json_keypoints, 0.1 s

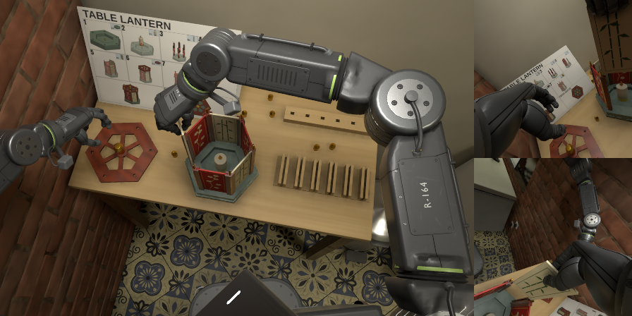R 479 110 359, 1 -1 -100, -32 95 -1, 2, tips 12 29 105, 17 43 106, 3 46 104, -11 41 102, -23 42 92. L 532 299 260, 3 -27 -96, -88 45 -15, 30, tips 12 -18 105, 20 -60 105, 6 -61 105, -8 -34 55, -18 -33 50. Base. Camera 151 25 1063, 34 -3 -94, -9 -100 0
{"right": {"points": [478.4, 111.1, 479.3, 483.1, 99.8, 359.4, 475.8, 121.1, 359.2], "thumb": [12.3, 29.5, 105.2], "index": [17.3, 43.1, 105.7], "middle": [3.0, 46.0, 104.4], "ring": [-10.9, 41.0, 102.4], "little": [-22.8, 41.5, 92.2]}, "left": {"points": [528.2, 332.0, 375.0, 509.9, 310.3, 255.8, 553.6, 288.0, 263.5], "thumb": [12.3, -18.2, 104.6], "index": [20.2, -60.3, 105.0], "middle": [5.6, -60.5, 105.3], "ring": [-8.0, -33.5, 55.3], "little": [-18.2, -33.0, 49.8]}, "base": [0.0, 0.0, 0.000]}

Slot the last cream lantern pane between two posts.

{"right": {"points": [478.1, 111.0, 471.6, 482.5, 100.9, 351.7, 476.0, 119.8, 351.5], "thumb": [12.5, 34.9, 104.6], "index": [17.3, 43.2, 105.3], "ring": [-10.5, 39.6, 101.8]}, "left": {"points": [528.2, 331.7, 375.1, 510.1, 309.9, 255.9, 553.4, 287.9, 263.5], "thumb": [12.4, -18.7, 104.6], "ring": [-8.0, -33.4, 55.3], "little": [-18.1, -33.0, 49.8]}}
